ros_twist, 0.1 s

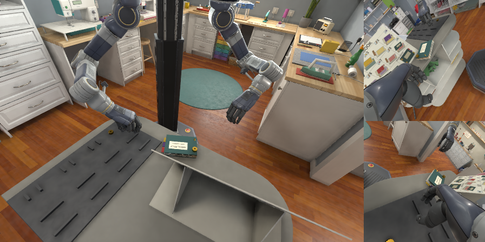R 378 -249 64, 1 0 -100, 15 99 1, 39, tips 15 20 125, 24 74 126, 6 73 125, -10 40 66, -21 39 60. L 404 230 104, 0 0 -100, -37 93 0, 41, tips 15 -19 124, 21 -75 125, 4 -74 125, -12 -75 121, -28 -76 109. Base. Camera 901 -167 597, -70 20 -69, 21 97 7

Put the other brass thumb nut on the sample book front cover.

right_twist: {linear: {x: -0.093, y: -0.170, z: -0.006}, angular: {x: -0.06, y: 0.02, z: 0.69}}
right_gripper: {position: 0.039}
right_thumb: {thumb_x: 0.000, thumb_y: 0.000, thumb_z: 0.000}
right_index: {index_x: 0.000, index_y: 0.000, index_z: 0.000}
right_middle: {middle_x: 0.000, middle_y: 0.000, middle_z: 0.000}
right_ring: {ring_x: 0.000, ring_y: 0.000, ring_z: 0.000}
right_little: {little_x: 0.000, little_y: 0.000, little_z: 0.000}
left_twist: {linear: {x: 0.000, y: 0.000, z: 0.000}, angular: {x: 0.00, y: 0.00, z: 0.00}}
left_gripper: {position: 0.040}
left_thumb: {thumb_x: 0.000, thumb_y: 0.000, thumb_z: 0.000}
left_index: {index_x: 0.000, index_y: 0.000, index_z: 0.000}
left_middle: {middle_x: 0.000, middle_y: 0.000, middle_z: 0.000}
left_ring: {ring_x: 0.000, ring_y: 0.000, ring_z: 0.000}
left_little: {little_x: 0.000, little_y: 0.000, little_z: 0.000}
cmd_vel: {linear: {x: 0.000, y: 0.000}, angular: {z: 0.00}}
